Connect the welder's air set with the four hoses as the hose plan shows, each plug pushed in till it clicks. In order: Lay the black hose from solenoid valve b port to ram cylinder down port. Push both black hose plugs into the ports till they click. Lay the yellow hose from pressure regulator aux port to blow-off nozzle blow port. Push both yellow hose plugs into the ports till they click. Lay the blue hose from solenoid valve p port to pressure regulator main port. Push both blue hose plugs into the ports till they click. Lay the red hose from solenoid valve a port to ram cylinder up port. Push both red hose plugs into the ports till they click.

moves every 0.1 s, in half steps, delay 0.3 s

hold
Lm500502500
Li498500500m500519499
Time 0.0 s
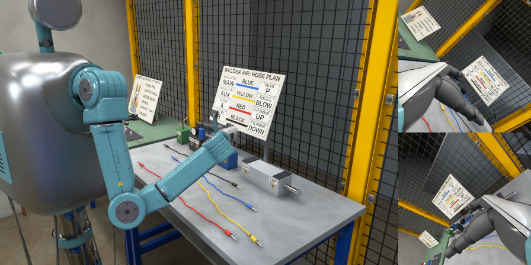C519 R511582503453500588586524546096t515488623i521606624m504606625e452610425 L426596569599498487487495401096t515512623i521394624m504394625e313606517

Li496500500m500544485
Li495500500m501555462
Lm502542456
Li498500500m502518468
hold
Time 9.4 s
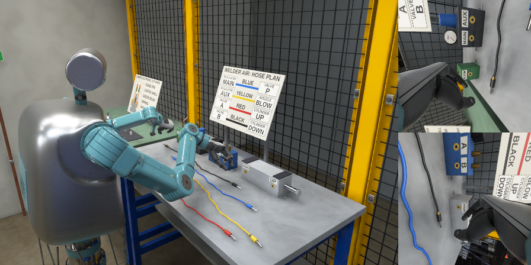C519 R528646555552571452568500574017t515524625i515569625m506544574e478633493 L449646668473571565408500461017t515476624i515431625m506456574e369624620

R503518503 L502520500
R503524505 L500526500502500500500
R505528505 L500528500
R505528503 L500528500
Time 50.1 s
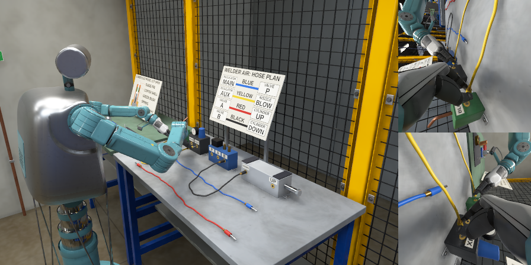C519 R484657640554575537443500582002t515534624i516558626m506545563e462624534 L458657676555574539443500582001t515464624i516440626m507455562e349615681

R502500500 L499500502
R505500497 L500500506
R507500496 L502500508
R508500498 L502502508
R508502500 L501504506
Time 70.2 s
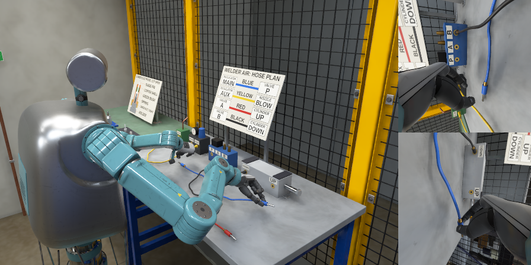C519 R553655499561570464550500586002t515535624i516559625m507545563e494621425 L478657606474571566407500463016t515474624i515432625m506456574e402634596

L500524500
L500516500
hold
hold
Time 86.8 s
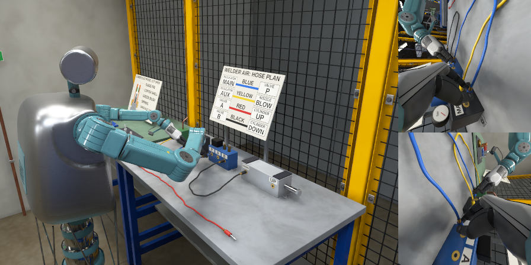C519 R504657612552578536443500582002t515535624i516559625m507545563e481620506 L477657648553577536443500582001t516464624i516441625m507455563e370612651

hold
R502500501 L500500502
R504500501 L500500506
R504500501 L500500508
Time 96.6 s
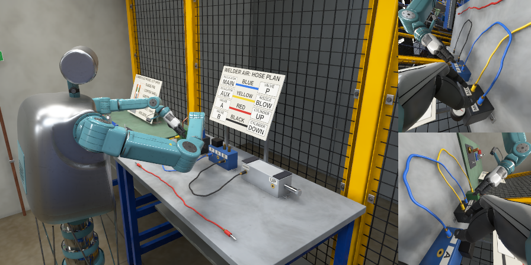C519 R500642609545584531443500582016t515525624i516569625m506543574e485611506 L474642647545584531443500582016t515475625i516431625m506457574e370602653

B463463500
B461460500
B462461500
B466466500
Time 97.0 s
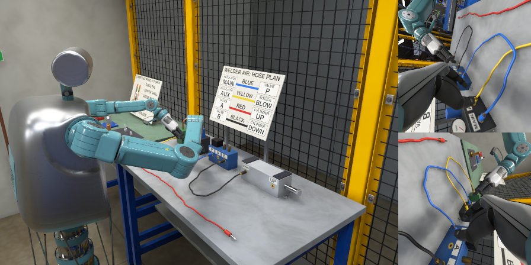C519 R497642592545584531443500582016t515525624i516569625m506543574e482611489 L471642629545584531443500582016t515475625i516431625m506457574e367602636

B473473500
B482482500
B492493500
hold
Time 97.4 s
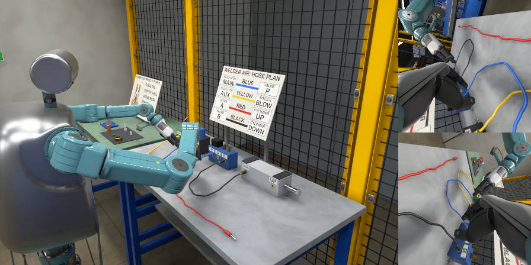C519 R493642569545584531443500582016t515525624i516569625m506543574e478611467 L467642607545584531443500582016t515475625i516431625m506457574e363602615

hold
hold
hold
hold
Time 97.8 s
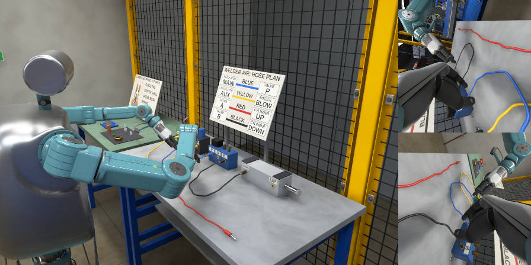C519 R492642568545584531443500582016t515525624i516569625m506543574e477611465 L466642605545584531443500582016t515475625i516431625m506457574e362602612

hold
R502500491502504500500 L496500501500496498500
R505500478504508499500 L490500501500492498500
R511502462506516499500 L481504499500484494500
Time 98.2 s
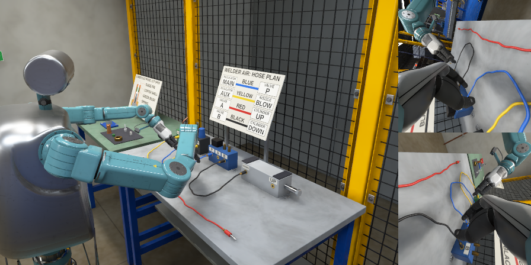C519 R493642568545584531443500582016t515525624i516569625m506543574e477611465 L466642605545584531443500582016t515475625i516431625m506457574e362602612

R513504447508524498500 L475504498500476492500
R518506432509530496500 L468504498499472490500
R520504423511532495500 L465504499499468488500
R521504420512534497500 L462506497499466488500
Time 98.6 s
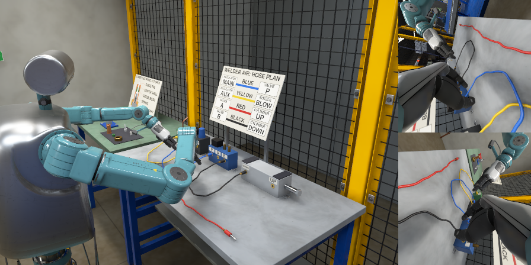C519 R495642560549582529453497588016t515525624i516569625m506543574e478614456 L463643605544582536434503575016t515475625i516431625m506457574e356603614

R521506420512534497500 L462506497499466488500
R521506420511536495500 L463506499501466487500
R521506420511536495500 L463504501500466485500
R521506420511536495500 L465504499499466486500
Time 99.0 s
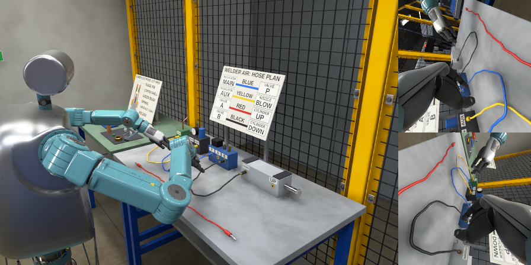C519 R499643543558578523476490597016t515525624i516569625m506543574e477620439 L455644605541579546418509557016t515475625i516431625m506457574e346606614

R523506420511534495500 L465504501499466488500
R524506422511534495500 L465504501501466487500
R522506422511536495500 L463506499501464487500
R522506422507536496500 L465508499500464492500
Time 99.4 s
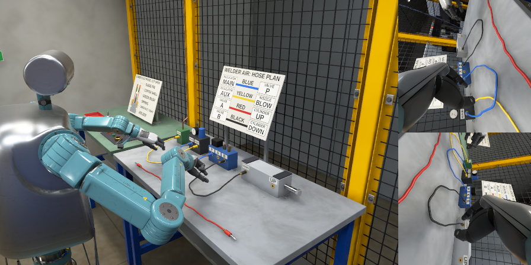C519 R504644525565575513501482598016t515525624i516569625m506543574e471624424 L447644605536575555408518535016t515475625i516431625m506457574e339613611

R522510422503534497500 L467508500501466496500
R523514426496534499500 L469512500503468503500
R523518428490534502500 L469516500502468510500e524520490
R522518431485532506500 L469520502502468516500
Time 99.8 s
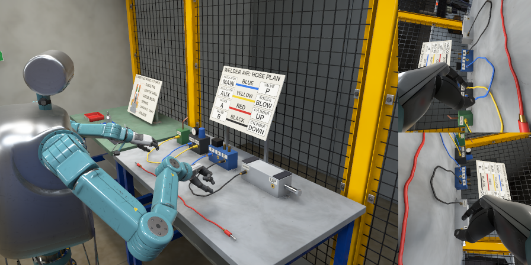C519 R509646508569573500525475594016t515525624i516569625m506543574e465625413 L438646606525573564404525510016t515475625i516431625m506457574e337620608

R522520431483532506500e502490491 L471520501502468518500
R524522432481532505500 L473522499501468520500
R525522434481532505500 L473522501501470520500
R522520439483528506500 L473518501502472518500
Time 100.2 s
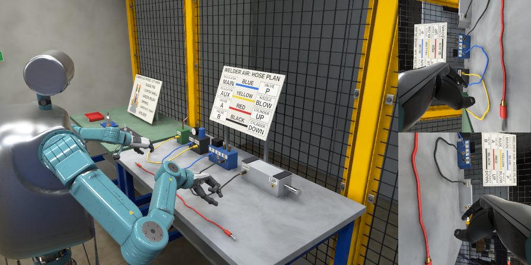C519 R514650491564574477548485587016t515525624i516569625m506543574e464624409 L431650606503573568402515487016t515475625i516431625m506457574e342624605

R518516448487524505500 L478516502502476516500
R513512462490518502500 L485512500501482512500
R506508476492512502500 L490508501500490506500
L494504501500496502500
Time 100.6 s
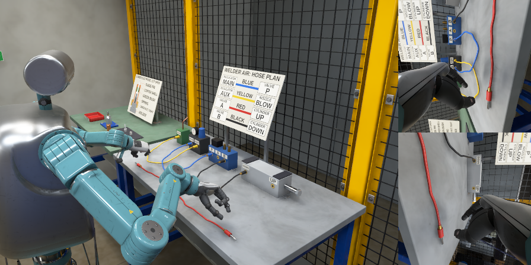C519 R518654477554572456565497576016t515525624i516569625m506543574e464624409 L424654606479572567405503467016t515475625i516431625m506457574e349628602

R501500498 L498500500500498502500
hold
hold
hold
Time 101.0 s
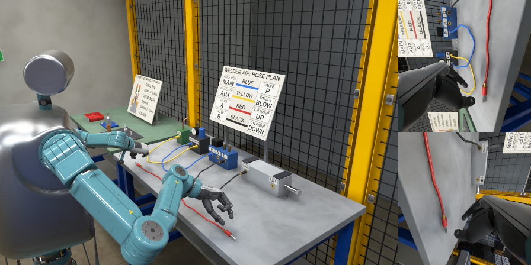C519 R519655474551571451569500572016t515525624i516569625m506543574e464624409 L423655606474571566407500463016t515475625i516431625m506457574e351629601

hold
L500502502
hold
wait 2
R500512500 L498510500t500497500i500502500
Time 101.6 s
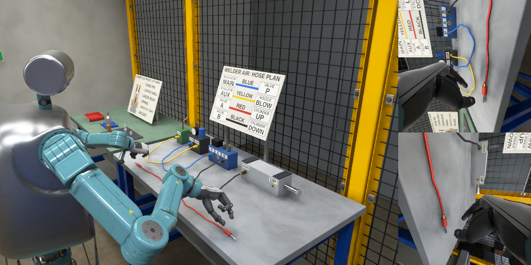C519 R519655474551571451569500572016t515525624i516569625m506543574e464624409 L423655606473571566407500463016t515475625i516431625m506457574e351629601

R500524500t500505499i500495499m500500499 L499524502500498500500t501491498i501508498m500500499
R498536500500498500500t500501500i499499500m500501500 L499538502500496500500t500497500i500502500m499500500
R498544500t500504500i500497500m500500499 L500544502500496498500t500501500i499500500
R500542500t501510498i501491498m500500497 L500540500500496498500m500500501
R500532502t500501500i500498500m500500501 L500530500
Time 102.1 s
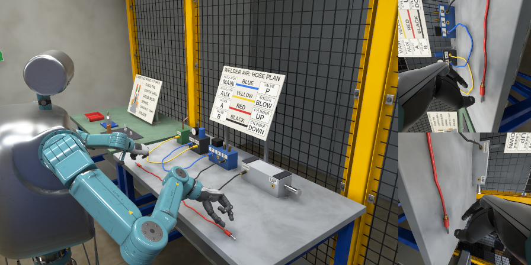C519 R519658474551571451569500572014t515527624i516567625m506543574e463625409 L423658607473571565408500462009t515470624i516435625m506457574e350631600

R500522500t500497501i500502501m500500501 L500522500
R500512500i499505501m500500502 L500514500
R500506500
hold
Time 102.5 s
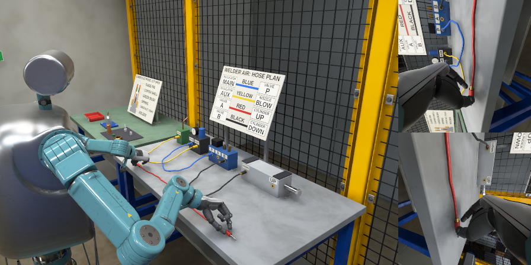C519 R519666474551571451568500573007t516532623i516563624m506543573e461627409 L423666607472571564409500459013t515473624i515433625m506457574e349633598

hold
Rt501503500i500499500 Lt501497500i500502500
Rt501506500i500496500 Lt501495500i500504500
hold
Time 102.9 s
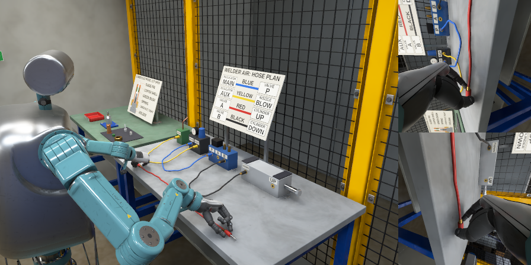C519 R519667474552571452568500573012t514528624i515566625m506544574e461628409 L423667606472571565409500460013t514473624i515433625m506457574e349633598

Rt501505500i500496500 Lt501495500i501505500
Rt501505500i501496500 Lt501496500i501505500
Rt501505500i501496500 Lt501496500i501505500
Rt501505500i501495500 Lt501496500i501506500
Rt501501500i500499500 Lt501496500i501507500
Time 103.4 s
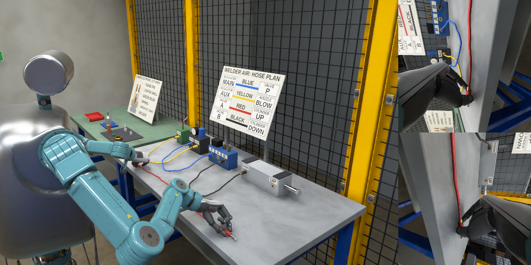C519 R519667474552571452568500573005t514533625i515563625m506543574e461628409 L423667606472571565408501460006t514468624i515437626m506457574e349633598

Rt501508497i501492497m500500499 Lt501500500i501508499
Rt502515494i502485494m500500497 Lt501494498i502509497m500500499
Rt502520492i503481492 Lt502486495i503515494m500500497
Rm500500497 Lt502479492i503519492
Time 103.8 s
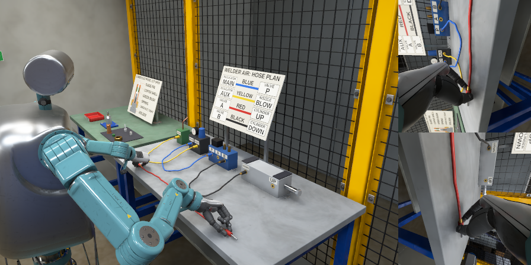C519 R519667474552571452568500573002t515536625i516561626m506544574e461628409 L423667606472571565408501460002t515466625i515439627m506457574e349633598

R500500500m500500497 Li503519492m500500497
R499494502500496500500i503483494m500500497 L500496498500502502500m500500497
R495484505500492500500m500500497 L503488495500506502500m500500497
R492468508500488500500t502513496i502488497m500500497 L506468490500512500500t502483494i503516494m500500497
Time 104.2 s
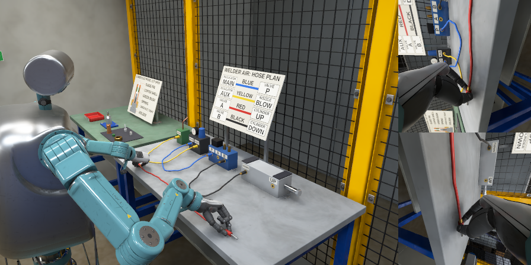C519 R519667474552571452568500573000t515537624i516560625m506544570e461628409 L423667607472571565408501460000t515464624i516441626m506456572e349633598

R490452511500482500500t501507498i501493498m500500497 L507452486500518500500t502489497i502510497m500500497e499476519
R490438511500476500500m500500497 L505438486500524500500t501491497i501508497m500500497e492468527
R492426508500472500500t502508497m500500497 L503428489500530500500m500500497e487464530
R491422506500468500500m500500497e515434461 L504422491500532500500m500500497e485460531
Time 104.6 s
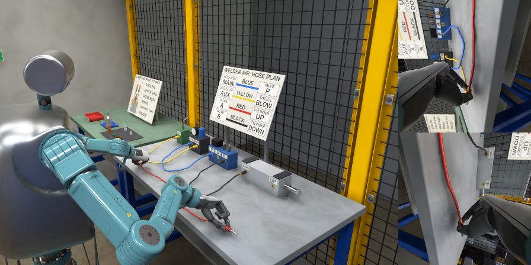C519 R518661476556571456561500579001t514536624i516560625m507544567e462624407 L424661605477571567405500468001t515465624i516442626m506456568e349631600

R493424504500468500500t502509497i501492497m500501498 L502424491500530500500t502491497m500500497
R494442501500476500500t502511497i502490497 L500440494500522500500
R497462503500486500500t501513496i502488496 L501462496500516500500
R500482502500494500500t501508498i501493498 L502482500m500499499
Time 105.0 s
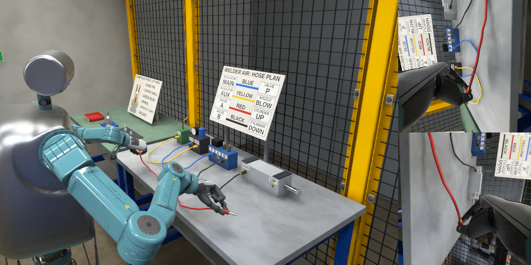C519 R516645478564570470542500591001t515536624i516560625m507544563e465611399 L425645603493570571401501490001t515465624i516441625m507456564e346622606

hold
hold
hold
hold
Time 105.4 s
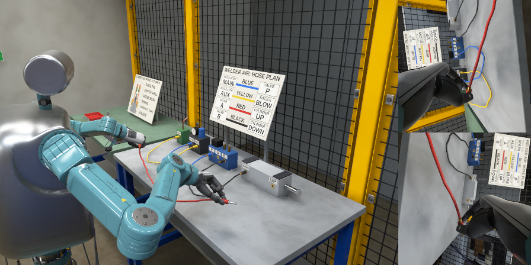C519 R516640479566570474536500593002t515536624i516560625m507545563e465607397 L426639602498570571400500497002t515465624i516441625m507455563e345620608

R500500500
hold
hold
hold
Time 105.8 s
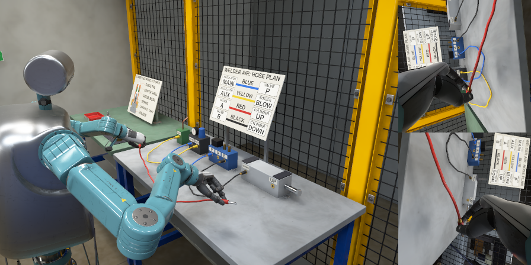C519 R516640479566570474536500593002t515536624i516560625m507545563e465607397 L426639602498570571400501497002t515465624i516441625m507455563e345620608

B501500500
B508500500
B522499500
L503502503 B537498501
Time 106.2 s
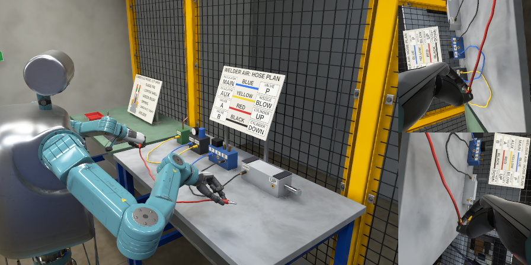C519 R516639479566570474536500593002t515536624i516560625m507545563e466607397 L426639602498570571400501497002t515465624i516441625m507455563e345620608

R507504502 B547497501
B550496501
B545497500
B534498500
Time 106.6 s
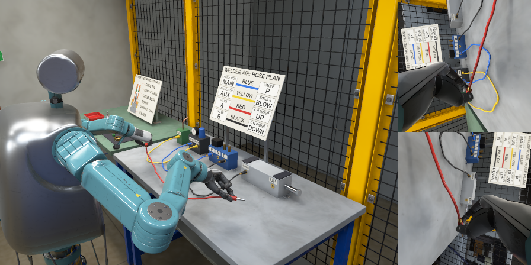C519 R531640488566570474536500593002t515536624i516560625m507545563e478607405 L440640612498570571400501496002t515465624i516441625m507455563e357620616

B518499500
hold
hold
hold
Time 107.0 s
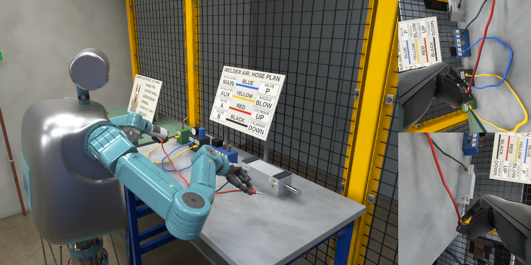C519 R543640495566571474536500593002t515536624i516560625m507545563e492607413 L452640619497571571400500496002t515465624i516441625m507455563e370620624

hold
hold
hold
hold
